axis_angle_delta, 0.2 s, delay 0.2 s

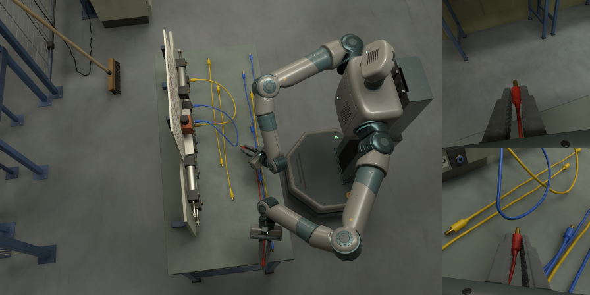R 578 60 901, 47 -61 -64, -80 -60 -1, 14. L 572 606 954, 15 75 -65, 98 -19 1, 15. Base. Camera 706 783 2715, -1 -38 -93, -99 11 -4

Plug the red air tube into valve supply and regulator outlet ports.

right position: -0.3 -3.3 9.1; rotation: -0.01 0.02 1.00 10.7; gripper: 0.0
left position: 0.3 -6.5 3.3; rotation: -0.12 -0.12 -0.99 15.4; gripper: 0.0
base: 0.0 0.0 0.0
